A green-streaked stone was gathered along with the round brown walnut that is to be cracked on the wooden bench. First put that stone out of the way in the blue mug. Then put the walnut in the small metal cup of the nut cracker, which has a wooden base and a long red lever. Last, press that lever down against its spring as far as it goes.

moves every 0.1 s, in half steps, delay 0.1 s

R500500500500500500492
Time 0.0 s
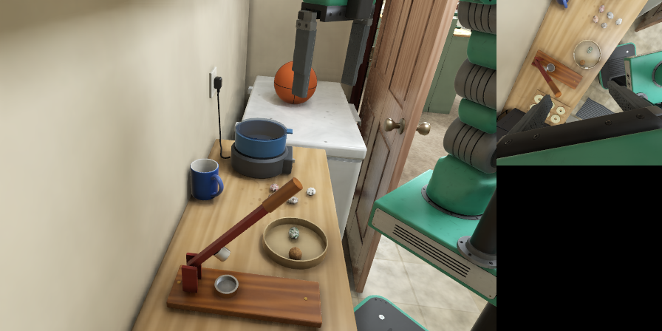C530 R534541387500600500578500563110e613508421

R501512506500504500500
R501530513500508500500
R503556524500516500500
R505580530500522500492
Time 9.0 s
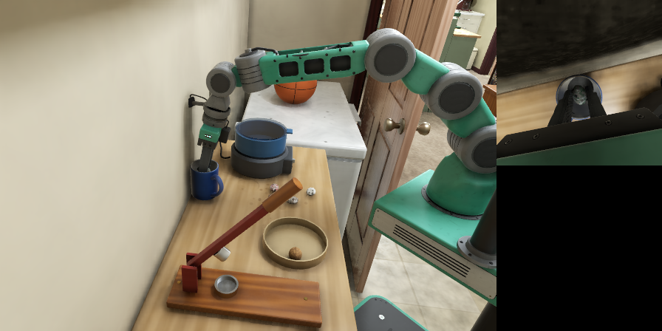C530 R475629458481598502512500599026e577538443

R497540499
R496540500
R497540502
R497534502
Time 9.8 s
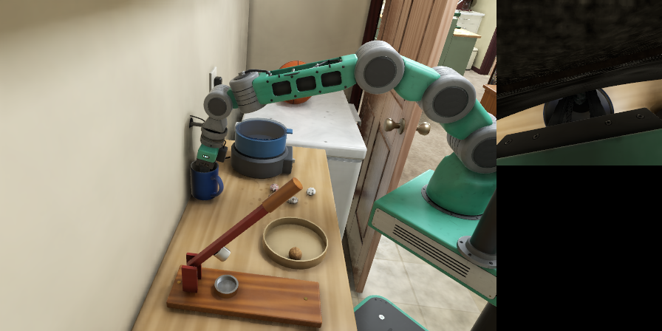C530 R474641458481598502512500599027e574544443

hold
hold
hold
hold
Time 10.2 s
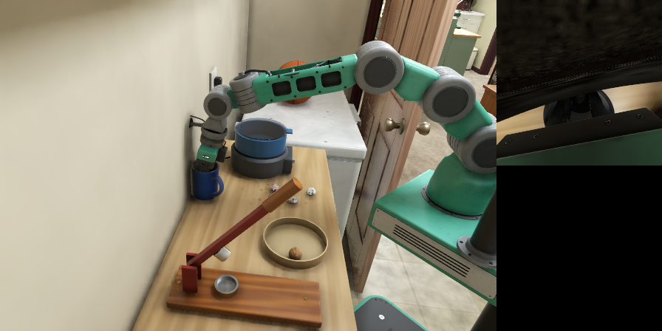C530 R474641458481598502512500599030e574544443

R503480501
R504456500
R506434501
R510426501
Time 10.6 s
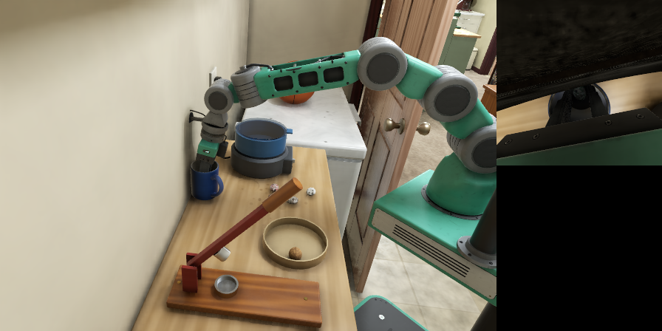C530 R475634458481598502512500599030e576540443

R510414501
R512408497500498500500
R519416488502490499500
R526436474502482496500
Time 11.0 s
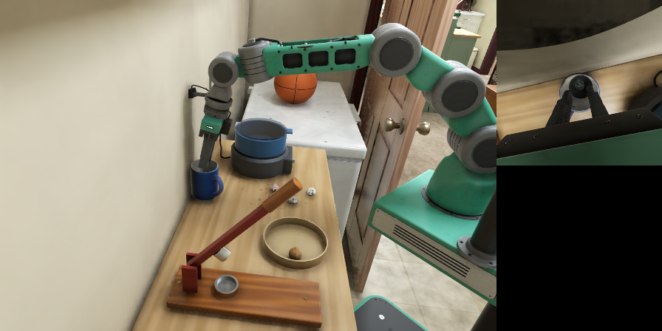C530 R478617457481598502509500600030e581532442

R536464459502472496500
R544486449501464494511
R551500445503462493500
R552504444503460493500
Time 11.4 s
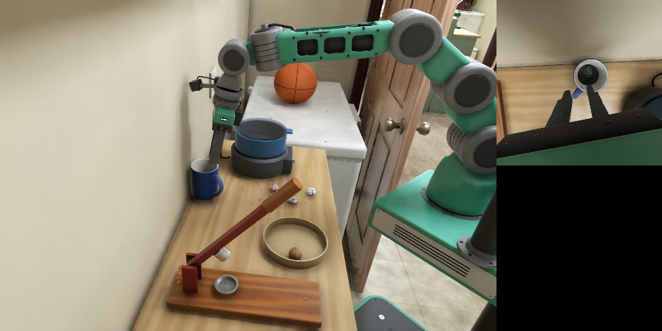C530 R485612449483598500490498599030e586527439

R553508441504460495500
R553510441504460495500
R555514440503460493500
R556514442501460494500
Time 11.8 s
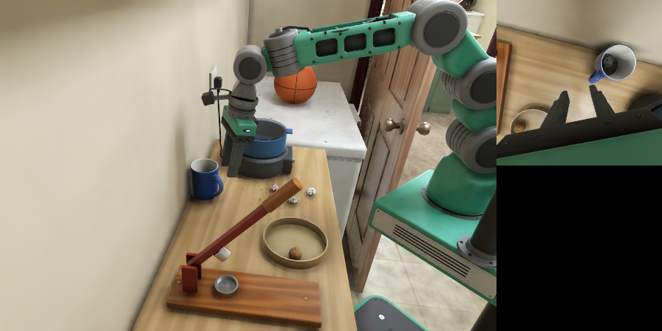C530 R497614435487599499458496591041e595519434

R555514445501460494500
R554512447504460495500
R553514448504460495500
R554514447503460493500
